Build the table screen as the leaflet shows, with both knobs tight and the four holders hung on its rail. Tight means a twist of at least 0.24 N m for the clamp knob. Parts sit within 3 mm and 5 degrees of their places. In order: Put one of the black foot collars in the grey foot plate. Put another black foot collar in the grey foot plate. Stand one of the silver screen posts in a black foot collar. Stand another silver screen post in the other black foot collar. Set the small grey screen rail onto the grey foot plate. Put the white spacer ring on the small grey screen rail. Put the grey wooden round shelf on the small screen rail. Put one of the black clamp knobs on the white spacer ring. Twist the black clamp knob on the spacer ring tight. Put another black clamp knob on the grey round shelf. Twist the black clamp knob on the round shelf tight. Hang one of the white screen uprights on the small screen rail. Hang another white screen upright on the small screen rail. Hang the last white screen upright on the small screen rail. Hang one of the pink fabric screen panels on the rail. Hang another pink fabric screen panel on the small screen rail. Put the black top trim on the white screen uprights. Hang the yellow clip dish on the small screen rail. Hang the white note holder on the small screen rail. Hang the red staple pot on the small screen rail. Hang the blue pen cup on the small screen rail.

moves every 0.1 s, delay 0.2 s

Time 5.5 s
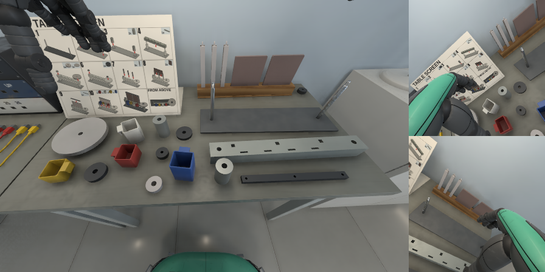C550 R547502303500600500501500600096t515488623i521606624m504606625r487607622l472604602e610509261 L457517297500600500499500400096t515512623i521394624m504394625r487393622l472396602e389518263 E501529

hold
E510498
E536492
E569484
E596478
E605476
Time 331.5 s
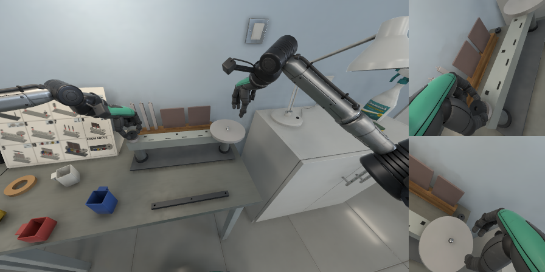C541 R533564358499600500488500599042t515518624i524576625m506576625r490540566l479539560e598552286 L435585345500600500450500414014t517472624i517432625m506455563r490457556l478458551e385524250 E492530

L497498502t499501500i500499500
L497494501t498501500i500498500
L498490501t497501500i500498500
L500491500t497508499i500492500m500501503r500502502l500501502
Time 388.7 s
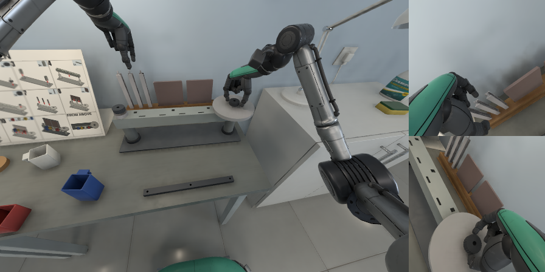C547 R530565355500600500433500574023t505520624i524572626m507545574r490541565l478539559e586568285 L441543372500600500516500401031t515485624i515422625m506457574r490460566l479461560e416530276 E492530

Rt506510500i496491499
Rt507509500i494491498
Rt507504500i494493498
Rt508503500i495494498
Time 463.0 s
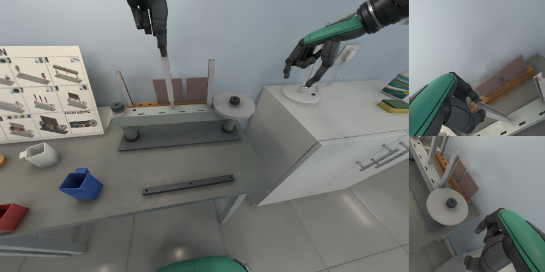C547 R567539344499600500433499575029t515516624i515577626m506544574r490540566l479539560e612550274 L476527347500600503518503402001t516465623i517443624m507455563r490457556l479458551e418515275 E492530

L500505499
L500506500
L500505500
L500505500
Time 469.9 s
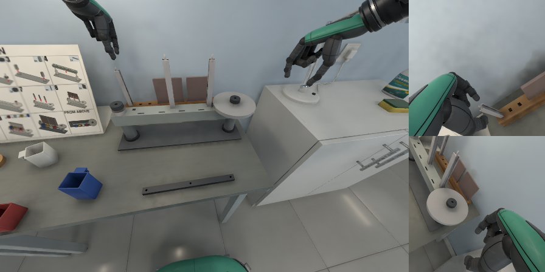C547 R568535341499600501434499575029t515516624i515577626m506544574r490540566l479539560e611545271 L429536372500600500518500402017t515476625i515430625m506457574r490459566l479461559e411518272 E492530

L489517508
L493513505
L496507502
hold
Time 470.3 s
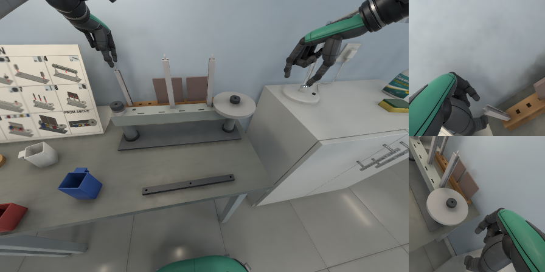C547 R568535341499600500434499575029t515516624i515577626m506544574r490540566l479539560e611545271 L423543376500600500518500402017t515476625i515430625m506457574r490459566l479461559e412521273 E492530

L500499500
hold
L501500500
L500502500
L501504500
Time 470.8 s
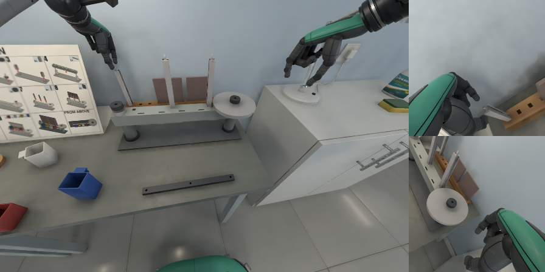C547 R568535341499600500434499575029t515516624i515577626m506544574r490540566l479539560e611545271 L423544377500600500518500402017t515476625i515430625m506457574r490459566l479461559e412522273 E492530

L501505500
L501506500
L500506500
L500506500
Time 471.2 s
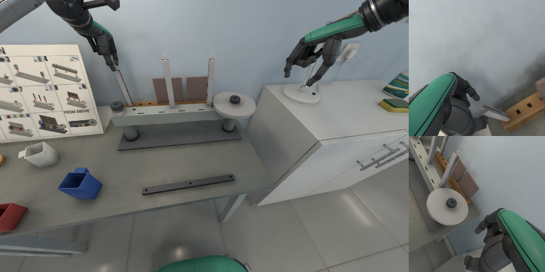C547 R568535341499600500434499575029t515516624i515577626m506544574r490540566l479539560e611545271 L423546377500600500518500402017t515476625i515430625m506457574r490459566l479461559e412522273 E492530

L500505500
L500505500
L500505500
L500505500
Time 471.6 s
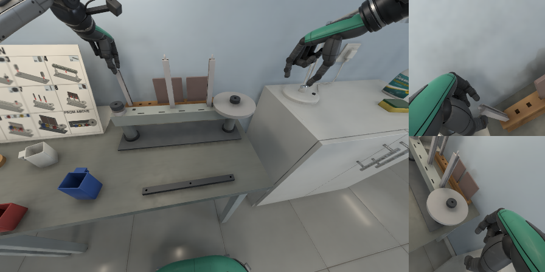C547 R568535341499600500434499575029t515516624i515577626m506544574r490540566l479539560e611545271 L423548377500600500518500402017t515476625i515430625m506457574r490459566l479461559e411524273 E492530

L500505500
L500505500
L501504500e499499499
L501503500e499498499
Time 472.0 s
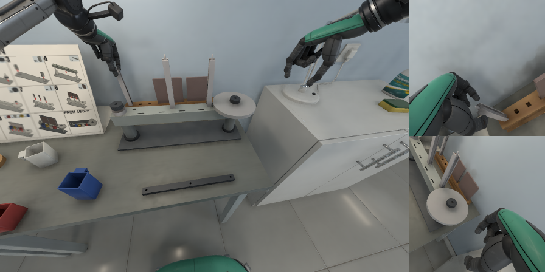C547 R568535341499600500434499575029t515516624i515577626m506544574r490540566l479539560e611545271 L423551377500600500518500402017t515476625i515430625m506457574r490459566l479461559e411525273 E492530

Le500498499
hold
hold
hold
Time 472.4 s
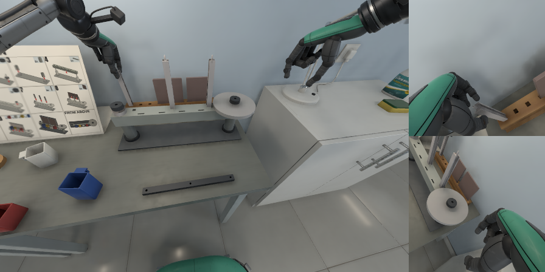C547 R568535341499600500434499575029t515516624i515577626m506544574r490540566l479539560e611546271 L423552378500600500518500402017t515476625i515430625m506457574r490459566l479461559e411525273 E492530

Lt500495500i500504500
Lt500494500
Lt500494500i500504500
Lt500495500i500505500
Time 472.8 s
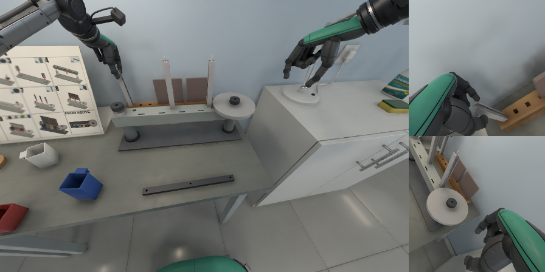C547 R567539344499600500433499575029t515516624i515577626m506544574r490540566l479539560e612550274 L423557378500600500519500402014t515474625i515432625m506457574r490459566l479461559e411529273 E492530

Lt500495500
Lt500495500i500505500
Lt500495500i501505500
Lt500497499i500503499
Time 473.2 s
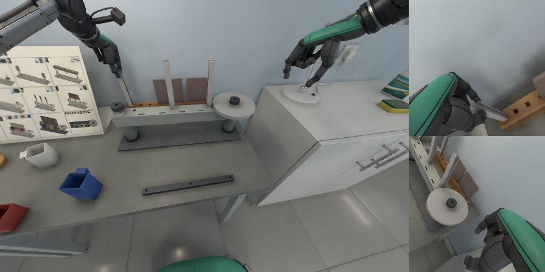C547 R567539344499600500433499575029t515516624i515577626m506544574r490540566l479539560e612550274 L423557378500600500519500402005t515467625i515437625m506457574r490459566l479461559e411529273 E492530

Lt501490497i502509497m500500498r500500499l500500499
Lt502483494i503516494m500500497r500500497l501500497
Lt502480492i503519493m500500497
Lt502480492i503520492m500500497r500500497l501500497
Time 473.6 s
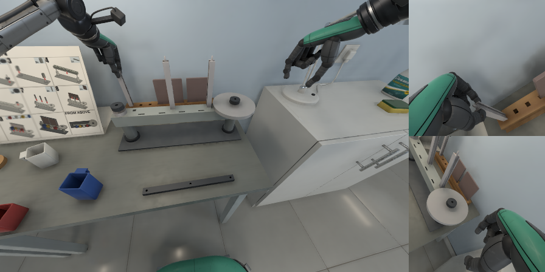C547 R567539344499600500433499575029t515516624i515577626m506544574r490540566l479539560e612550274 L423557378500600500519500402003t515466625i516439625m506457573r490459565l479461559e411529273 E492530

Lm500500497r500500497l500500498
Lm500500497l500500498
Lt502481493m500500497r500500497l500500498
hold
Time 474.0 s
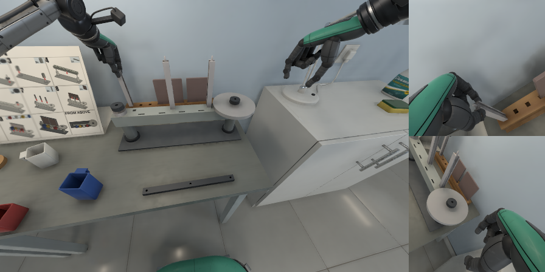C547 R567539344499600500433499575029t515516624i515577626m506544574r490540566l479539560e612550274 L423557378500600500519500402001t516464624i517439625m506456570r490459562l479461555e411529273 E492530

Lm500500497r500499497l500499498
L500498499
L500497499m500500497r500499498l500499498
L500495500
L500494500
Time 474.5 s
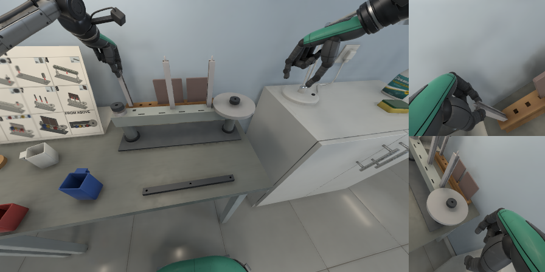C547 R567539344499600500433499575029t515516624i515577626m506544574r490540566l479539560e612550274 L423557378500600500519500402001t515464624i517439625m506456565r490459558l479460552e411529273 E492530

L500492499t503481493m500499499r499499499l500499499
L500490499
L500488499
L500487499
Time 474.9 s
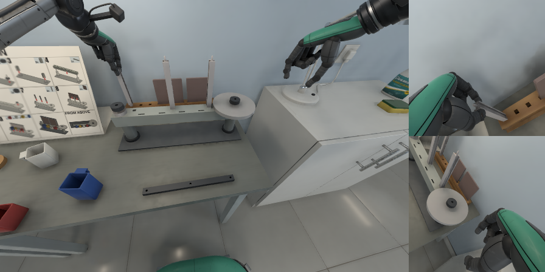C547 R567539344499600500433499575029t515516624i515577626m506544574r490540566l479539560e612550274 L423555378500600500519500402002t516464624i517439625m506456563r490458557l479459551e412528273 E492530

L500486500
L500485500
L500486500
L500492500
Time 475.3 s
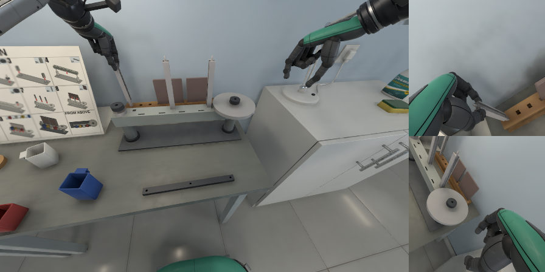C547 R567539344499600500433499575029t515516624i515577626m506544574r490540566l479539560e612550274 L422550378500600500519500402002t516464624i517439625m506455563r490458556l478458551e413526274 E492530

hold
hold
L501494499
L502488497
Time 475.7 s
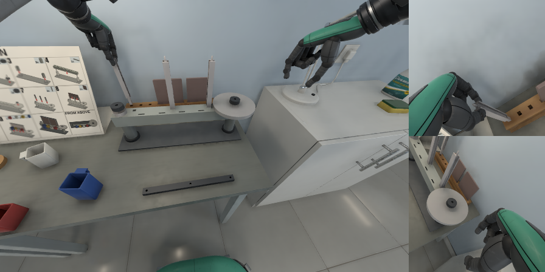C547 R567539344499600500433499575029t515516624i515577626m506544574r490540566l479539560e612550274 L422546378500600500519500402002t516464624i517439625m506455563r490458556l478458551e414524274 E492530

L505481495
L507478493
L510477491t504481493r500499500
L511478489
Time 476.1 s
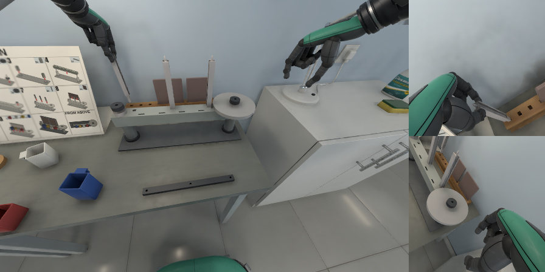C547 R567539344499600500433499575029t515516624i515577626m506544574r490540566l479539560e612550274 L423543378500600500519500402002t516464624i517439625m506455563r490458556l478458551e415522274 E492530

L514478487
L516479485
L519479483
L519481482
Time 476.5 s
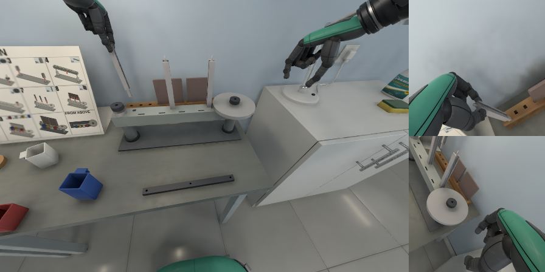C547 R567539344499600500433499575029t515516624i515577626m506544574r490540566l479539560e612550274 L428533373500600501519501402002t517465624i517439625m506455563r490457556l478458551e414519273 E492530

L518483480500501500500e494492495
L517487479e492493494
L515491477
L512496476
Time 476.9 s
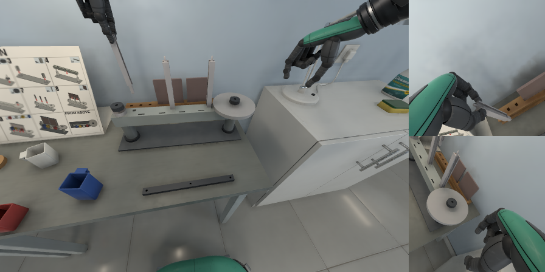C547 R567540344499600500433499574029t515516624i515577626m506544574r490540566l479539560e612550274 L436526366500600501519501402002t517465624i517439625m506455563r490457556l478458551e412517272 E492530

L511496476
L511497474499501500500
L511498473
L509499473
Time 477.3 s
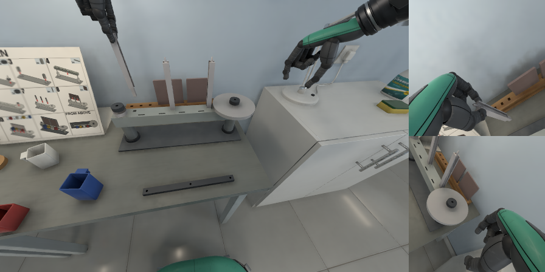C547 R567540344499600500433499574029t515516624i515577626m506544574r490540566l479539560e612550274 L441523357499600501518501402002t517465624i517439625m506455563r490457556l478458551e407517269 E492530

L506501476
L504504479
L502506484499501499500
L501505489e492501494
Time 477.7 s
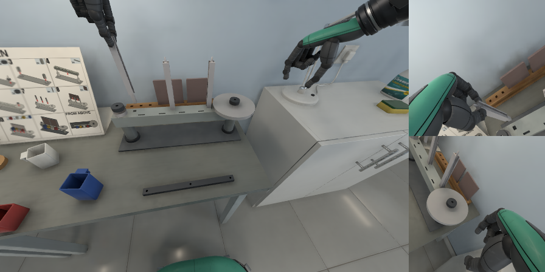C547 R567540344499600500433499575029t515516624i515577626m506544574r490540566l479539560e612550274 L445523347499600501518501402002t517465624i517439625m506455563r490457556l478458551e403518265 E492530

L501502494
hold
hold
hold
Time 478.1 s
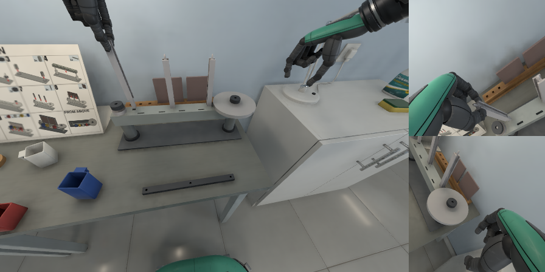C547 R568535341500600500434500575029t515516624i515577626m506544574r490540566l479539560e611546271 L446521340500600500516500401002t517465624i517439625m506455563r490457556l478458551e399515262 E492530

L500501499500500501500
L500501499
L500501499501500501500
L501501498502500502500
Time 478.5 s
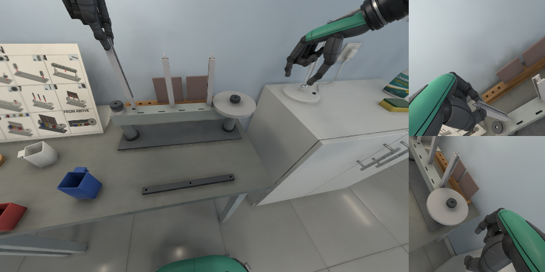C547 R569538341499600501434499575029t515516624i515577626m506544574r490540566l479539560e613549272 L448524338500600501516501401002t517465624i517439625m506455563r490457556l478458551e401517260 E492530

hold
L500500498501500501500
hold
hold
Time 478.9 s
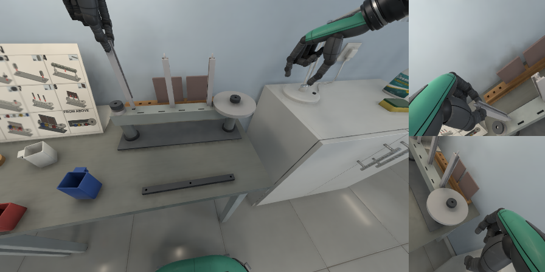C547 R569538341499600500434499575029t515516624i515577626m506544574r490540566l479539560e613549271 L448524338497600502516503401002t517465624i517439625m506455563r490457556l478458551e400518260 E492530

hold
L500500500
hold
L499501500
hold
L499501500
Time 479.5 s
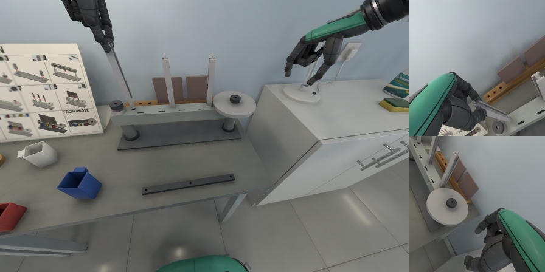C547 R569538341499600500434499575029t515516624i515577626m506544574r490540566l479539560e613549271 L448524338497600503516503401002t517465624i517439625m506455563r490457556l478458551e400518259 E492530

hold
L500501500
L500501500
L500502500
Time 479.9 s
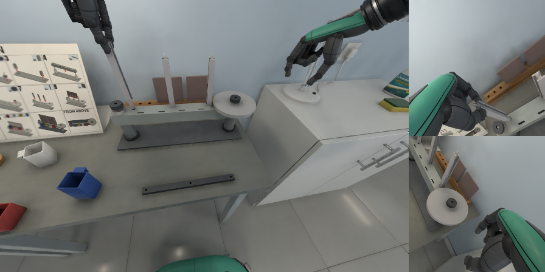C547 R569538341499600500434499575029t515516624i515577626m506544574r490540566l479539560e613549271 L447525338497600503516503401002t517465624i517439625m506455563r490457556l478458551e400518259 E492530

hold
L500501500
L500501500
L500502500t503482493
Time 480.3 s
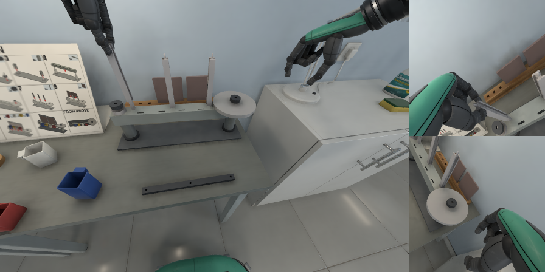C547 R569538341499600500434499575029t515516624i515577626m506544574r490540566l479539560e613549271 L447526338497600503516503401001t517464624i518441625m506455563r490457556l478458551e400519259 E492530

L500502499
L500503499
L500504500
L500504500
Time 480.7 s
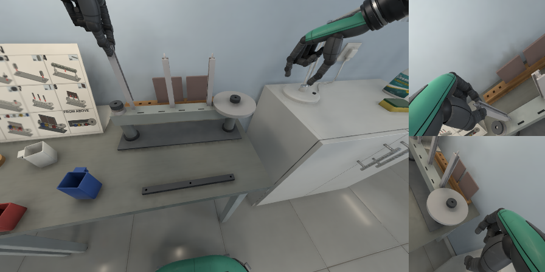C547 R569538341499600500434499575029t515516624i515577626m506544574r490540566l479539560e613549271 L447527338497600503516503401000t518463624i518441625m506455563r490457556l479458550e400519259 E492530

L500504500
L500504499
L500505499
L500504500
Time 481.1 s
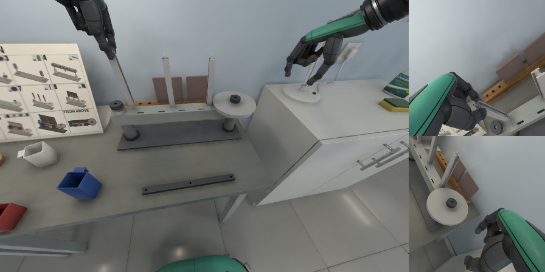C547 R569538341499600500434499575029t515516624i515577626m506544574r490540566l479539560e613549271 L447528338497600503516503401000t518463624i518441625m506455563r490457556l479458550e399520259 E492530

L500504500
L500504500
L500504499
L500504499
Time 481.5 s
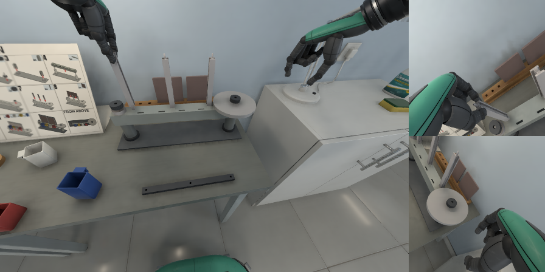C547 R569538341499600500434499575029t515516624i515577626m506544574r490540566l479539560e613549271 L447530338497600503516503401000t518463624i518441625m506455563r490457556l479458550e399521259 E492530

L500503500
L500503500
L500502500
L500502499
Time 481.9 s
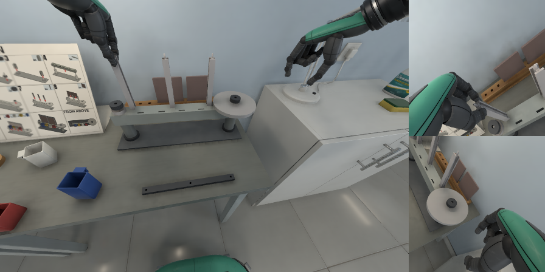C547 R569538341499600500434499575029t515516624i515577626m506544574r490540566l479539560e613549271 L447532338497600503516503401000t518463624i518441625m506455563r490457556l479458550e398522258 E492530

L500502499
L500502500
L500502500
L500502500
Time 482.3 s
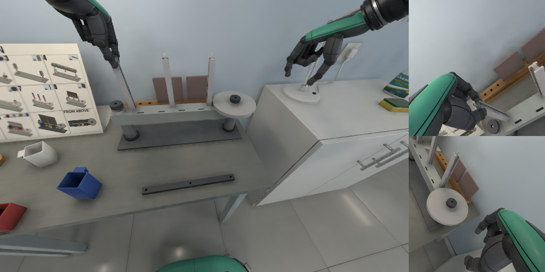C547 R569538341499600500434499575029t515516624i515577626m506544574r490540566l479539560e613549271 L447534338497600503516503401000t518463624i518441625m506455563r490457556l479458550e398522258 E492530

L500503500t501483494
L500504501
L500500500
hold
hold
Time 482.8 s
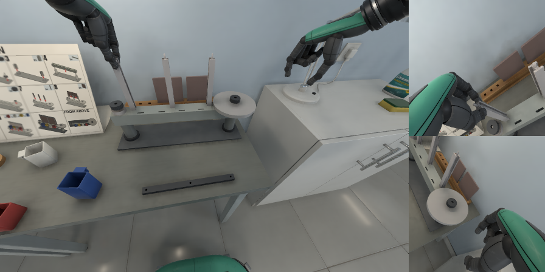C547 R569538341499600501434499575029t515516624i515577626m506544574r490540566l479539560e613549272 L447534338497600503516503401000t518463624i518441625m506455563r490457556l479458550e398523258 E492530

hold
L500500500
hold
Lt501485494i501515494
Lt500494498i500506498
Lt500501500i501500500
Li501499500
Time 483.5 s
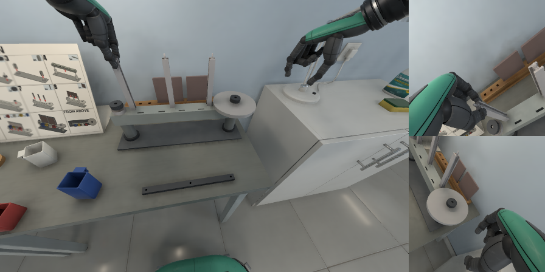C547 R569538341499600500434499575029t515516624i515577626m506544574r490540566l479539560e613549271 L447534338497600503516503401000t518463624i517441625m506455563r490457556l479458550e398523258 E492530

Lt500501500i500498500
Lt500502500i500498500
Lt500505500i500496500m500500501
Lt499510500i499492500m500501505r500502504l500502504
Lt498508500i498494500m500500506r500503506
Lm500500506r500503507l500501505
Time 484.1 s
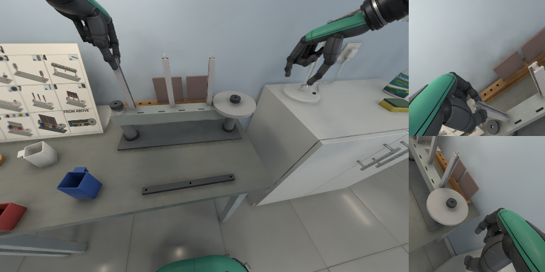C547 R569538341499600500434499575029t515516624i515577626m506544574r490540566l479539560e613549271 L447534338497600503516503401007t518469624i517436625m506456564r490457556l479458551e398523258 E492530

Lm500500506r500501505l500501505
Lt499501500i499499500m500500502r500500504l500501504
L500499500m500500502l500500503
L500495500m500500502
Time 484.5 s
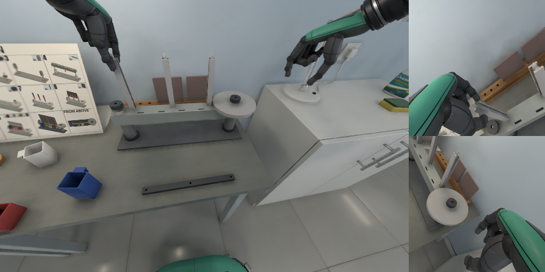C547 R569538341499600500434499575029t515516624i515577626m506544574r490540566l479539560e613549271 L447534338497600503516503401016t516475624i516431625m507456572r490460564l479461557e398523258 E492530

L500490499l500500501
L500491499
hold
L500499500
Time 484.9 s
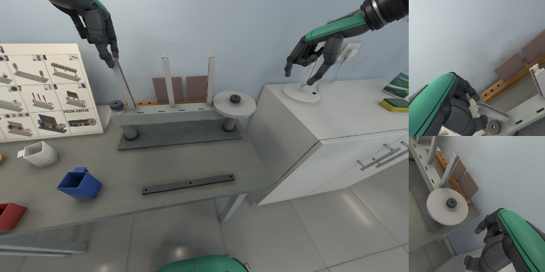C547 R569538341499600500434499575029t515516624i515577626m506544574r490540566l479539560e613549271 L447531338497600503516503401017t515476624i515430625m507456574r490460566l479461560e398522259 E492530

hold
hold
L500494500
L501486500499499499500
L501482501498499498500
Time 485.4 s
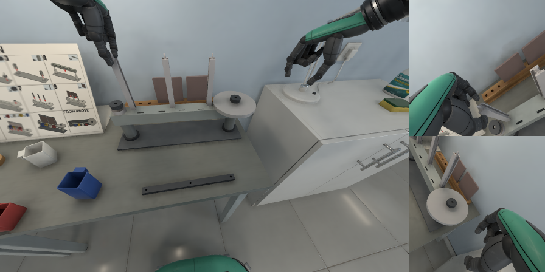C547 R569538341499600500434499575029t515516624i515577626m506544574r490540566l479539560e613549271 L447531338497600503516503401017t515476624i515430625m507456574r490460566l479461560e399521259 E492530

L502484503498500498500
L507489512
L513493522
L517497531500499500500
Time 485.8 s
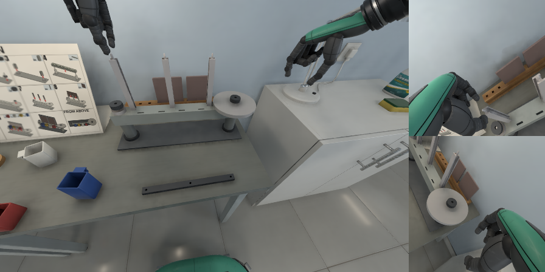C547 R569538341499600501434499575029t515516624i515577626m506544574r490540566l479539560e613549271 L448524339500600500517500401017t515476624i515430625m507456574r490460566l479461560e401519261 E492530

L519498535
L518501534
L515503532
L513507531501499500500e527495512
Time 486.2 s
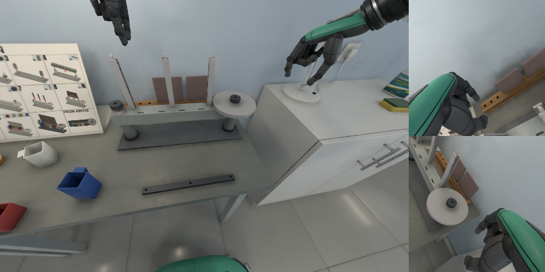C547 R569538341500600500434499575029t515516624i515577626m506544574r490540566l479539560e613549271 L455523352500600499518499402017t515476624i515430625m507456574r490460566l479461560e412516268 E492530

L512510531e528496511
L512516531
L513520530
L511526527501499500500
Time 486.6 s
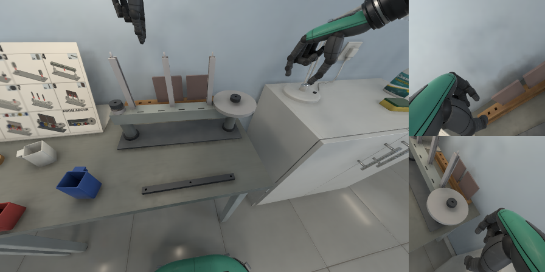C547 R569537341499600500434499575029t515516624i515577626m506544574r490540566l479539560e613549271 L460526365500600499518499402017t515476624i515430625m507456574r490460566l479461560e424513274 E492530

L509525525
L507526520
L505526516
L503527513
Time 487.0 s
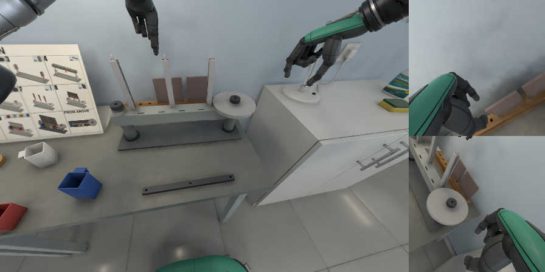C547 R568535341499600500434499575029t515516624i515577626m506544574r490540566l479539560e611545271 L464533377500600499518499402017t515476624i515430625m507456574r490460566l479461560e434512280 E492530

L503529511
L503530509
L503530507
L502524504
